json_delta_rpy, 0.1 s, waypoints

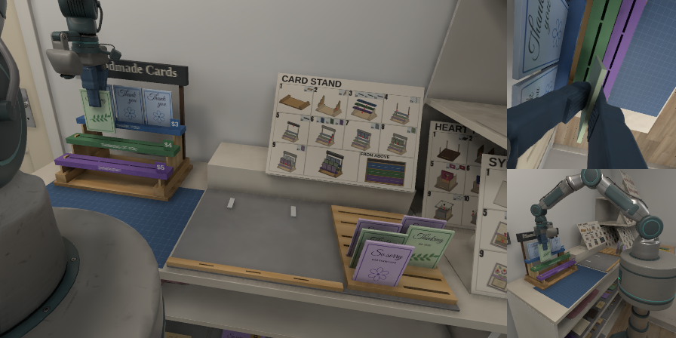R 689 28 244, 0 -1 -100, -93 37 0, 4. Base. Camera -216 -193 478, 86 -25 -45, -24 -97 8

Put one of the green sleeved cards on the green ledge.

{"arm": {"position": {"x": 12.3, "y": 16.8, "z": -3.4}, "rotation": {"roll": -0.9, "pitch": -3.5, "yaw": 0.2}, "grip": 0.00}, "base": {"forward": 0.1, "left": -0.9, "turn_left": 0.0}}
